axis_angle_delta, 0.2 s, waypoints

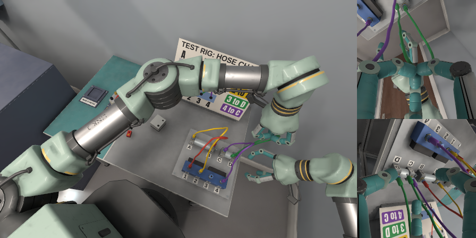R 534 -183 169, -16 48 -86, -27 82 51, 65, tips 0 -40 146, 35 20 146, -35 20 147. L 581 -134 317, 11 -32 -94, 95 32 0, 1, tips 0 8 134, 8 -4 129, -6 -6 134. Base. Camera 223 -6 765, 41 25 -88, 65 -76 9

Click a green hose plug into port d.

right position: 0.0 0.0 0.0; gripper: 6.5; thumb: 0.0 0.0 0.0; index: 0.0 0.0 0.0; middle: 0.0 0.0 0.0
left position: 0.0 0.0 0.0; gripper: 0.0; thumb: 0.0 -0.8 -0.6; index: -0.2 0.1 -0.1; middle: 0.9 0.8 -0.7
base: 0.0 0.0 0.0
